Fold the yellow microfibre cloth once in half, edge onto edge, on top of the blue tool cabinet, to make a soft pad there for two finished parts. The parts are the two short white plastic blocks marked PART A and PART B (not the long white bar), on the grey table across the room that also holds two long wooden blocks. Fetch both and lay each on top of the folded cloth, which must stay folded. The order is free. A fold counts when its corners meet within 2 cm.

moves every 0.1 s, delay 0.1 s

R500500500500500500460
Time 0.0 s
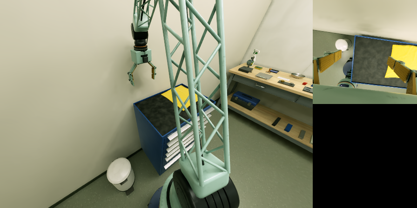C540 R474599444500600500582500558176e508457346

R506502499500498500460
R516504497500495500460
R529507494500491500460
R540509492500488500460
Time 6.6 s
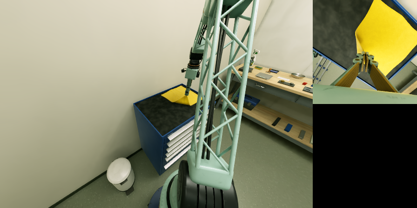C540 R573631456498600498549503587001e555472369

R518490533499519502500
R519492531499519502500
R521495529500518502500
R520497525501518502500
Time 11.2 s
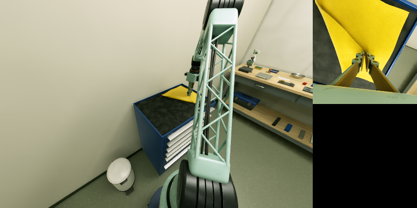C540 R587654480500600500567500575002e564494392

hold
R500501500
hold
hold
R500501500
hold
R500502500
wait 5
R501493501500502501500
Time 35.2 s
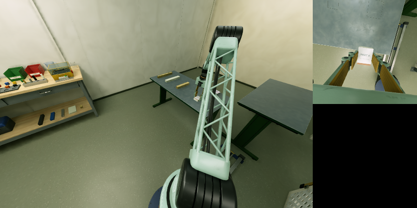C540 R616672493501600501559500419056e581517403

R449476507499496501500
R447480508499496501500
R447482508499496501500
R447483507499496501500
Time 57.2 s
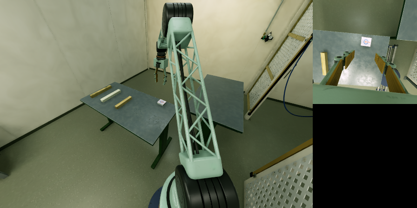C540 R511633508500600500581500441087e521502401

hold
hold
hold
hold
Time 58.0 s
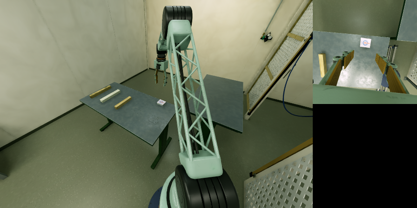C540 R513641510500600500581500441106e522506404

R508550509500499500533
R507553509
R506552508
R505553507
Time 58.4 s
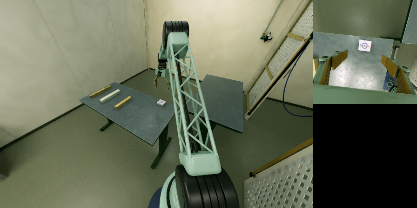C540 R516663514500600498581499441139e523520413

R505553505502499500500
R504552504
R502544502
R500535501
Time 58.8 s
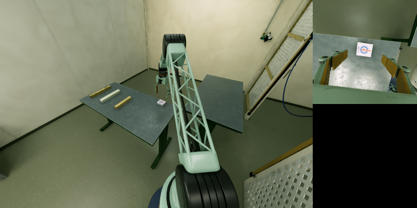C540 R518685515500600498582499442139e524533419

R500518500
R500506500
R500499500
hold
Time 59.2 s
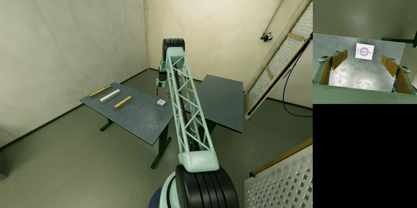C540 R517689516500600500582500442139e524535421

R500502500
R500513501
R500526501
R499535500
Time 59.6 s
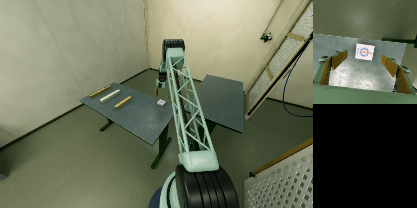C540 R517695516500600499582500442139e524539422

R499536500
R500530501
R500522500
R500509500
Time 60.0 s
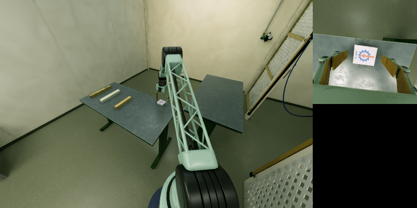C540 R517708516500600499582499442139e523548425

R500503500
hold
hold
R500500500500500500460
R500500500500500500460
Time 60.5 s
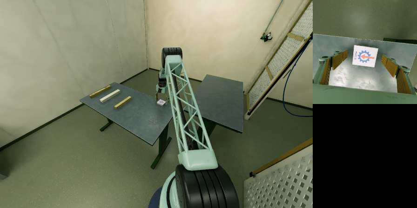C540 R517708516500600500582500442139e523548426

R500500500500500500460
R500500500500500500460
R500500500500500500460
R500500500500500500460
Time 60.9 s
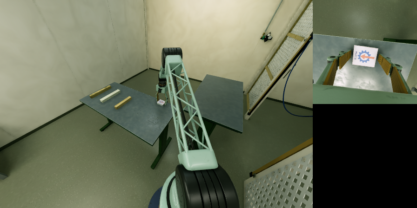C540 R517708516500600500582500442099e523548426

R500500500500500500460
R500500500500500500490
R500500500500500500490
R500500500500500500490
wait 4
R500491500
R500480500
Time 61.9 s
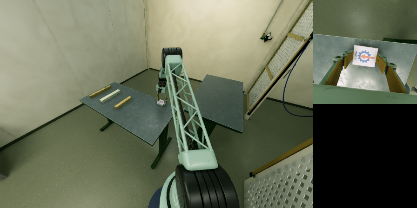C540 R517708516500600500582500442090e523547425

R500464499
R499455499
R498449498
R497448499
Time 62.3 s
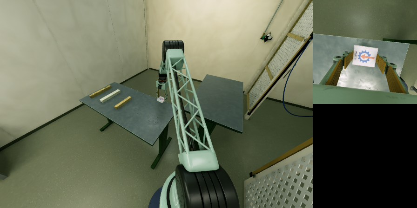C540 R517690515500600501582501442090e523534420

R497447497
R496447496
R495447495
R493448495
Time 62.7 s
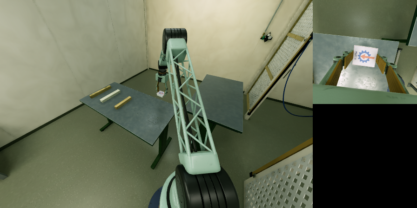C540 R515667514500600501582501442090e523520413

R492448494
R492448494499501500500
R491450493
R491454492
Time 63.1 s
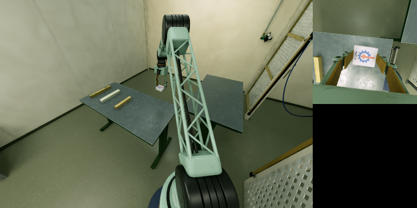C540 R512646511500600501581501441090e521508405

R493463494
R496474496
R498488498
R499497500
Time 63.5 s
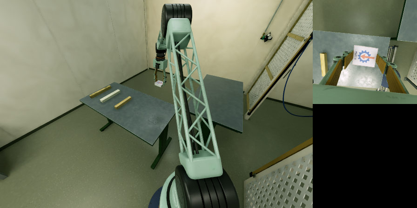C540 R510634509500600501581500441090e521502401

hold
hold
hold
B499502501
B498506504
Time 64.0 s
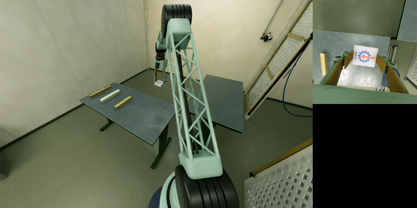C540 R510634509500600500581500441090e520502401

B496511507
B494515509
B493519511
B491523514
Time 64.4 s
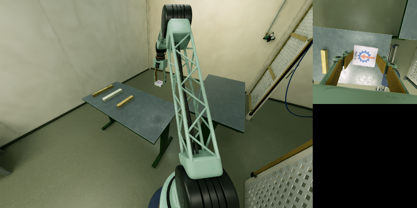C540 R510634509500600500581500441090e519502400

B490527517
B489531519
B488536521
B488540523
